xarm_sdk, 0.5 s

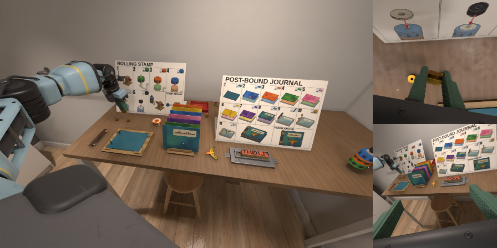R 295 -318 320, 62 73 -28, 71 -68 -21, 110. L 546 652 64, 16 2 -99, 11 -99 0, 23. Base. Head 30 40. Camera 187 43 464, 67 38 -64, 50 -87 0
right.set_servo_cartesian([295.3, -318.3, 319.6, -143.6, -69.6, 11.6])
right.set_gripper_position(850)
left.set_servo_cartesian([545.8, 652.4, 64.2, -179.9, -9.1, 6.0])
left.set_gripper_position(181)
base.move(0.0, 0.0, 0.0)
head.move(30.0, 39.8)

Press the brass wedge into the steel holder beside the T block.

right.set_servo_cartesian([295.4, -318.6, 319.5, -143.6, -69.6, 11.5])
left.set_servo_cartesian([564.6, 542.5, 140.8, -179.7, -9.5, 21.1])
left.set_gripper_position(0)
base.move(0.0, 0.1, 0.0)
head.move(29.9, 39.9)
